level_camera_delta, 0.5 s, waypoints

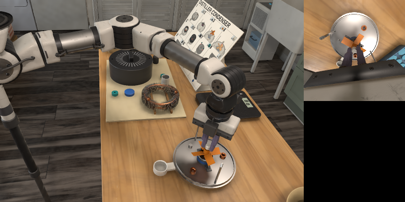R 193 544 476, 0 100 0, 83 0 -55, 15. Base. Camera 632, 3 63 77, 100 -5 0

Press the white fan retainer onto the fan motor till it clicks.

R500512500499500500486 B500500500
